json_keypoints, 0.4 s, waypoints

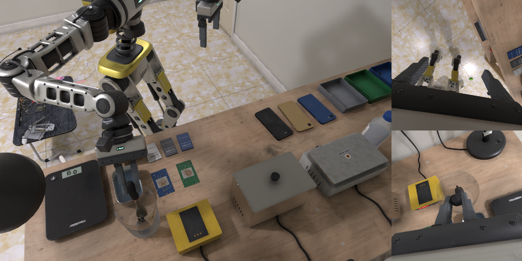R 417 -628 158, 40 -53 -74, -80 -60 0, 20. L 400 -59 246, 0 0 -100, 0 -100 0, 110. Camera 685 -815 732, -26 56 -78, 92 39 -3
{"right": {"points": [368.6, -564.1, 247.6, 432.5, -616.3, 158.2, 400.5, -640.2, 158.2]}, "left": {"points": [399.8, -58.4, 365.8, 400.0, -123.6, 245.8, 399.7, 6.4, 245.7]}}

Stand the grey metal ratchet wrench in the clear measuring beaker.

{"right": {"points": [362.6, -557.8, 232.5, 424.9, -615.6, 146.4, 400.6, -633.8, 146.5]}, "left": {"points": [399.5, -58.2, 365.8, 399.7, -123.3, 245.9, 399.5, 6.7, 245.8]}}
